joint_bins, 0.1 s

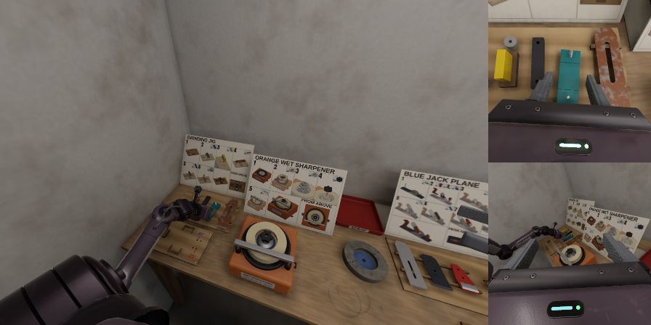R joints 20 60 10 113 -65 36 -102, 474 -190 467, 28 94 -19, 92 -32 -24, 110. L joints -9 27 23 88 -39 -34 -146, 521 478 40, 67 6 -74, 10 -100 1, 56. Torso joints 854. Base. Camera 130 45 723, 70 42 -58, 51 -86 0

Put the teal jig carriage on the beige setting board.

128 128 129 128 128 128 128 255 131 125 127 124 132 129 122 129 127 128 128 128
